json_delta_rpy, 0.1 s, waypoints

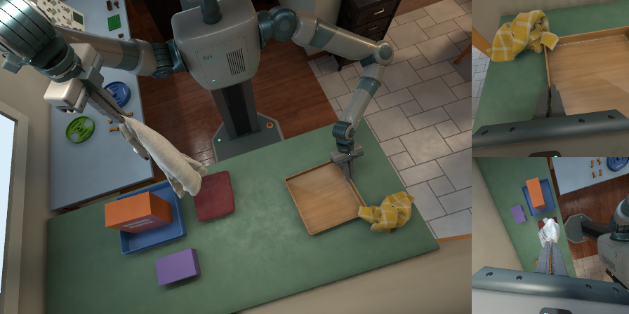R 464 -286 754, 1 0 -100, -93 38 0, 5. L 597 403 31, 57 6 -82, 11 -99 0, 6. Base. Camera 870 -8 1244, -40 -5 -91, 23 96 -16

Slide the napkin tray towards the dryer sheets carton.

{"right": {"position": {"x": -0.3, "y": -0.1, "z": 0.0}, "rotation": {"roll": 0.0, "pitch": 0.3, "yaw": 0.4}, "grip": 0.06}, "left": {"position": {"x": 1.3, "y": -15.8, "z": 0.0}, "rotation": {"roll": -0.1, "pitch": -0.2, "yaw": -0.1}, "grip": 0.00}, "base": {"forward": -0.4, "left": 0.0, "turn_left": 0.0}}
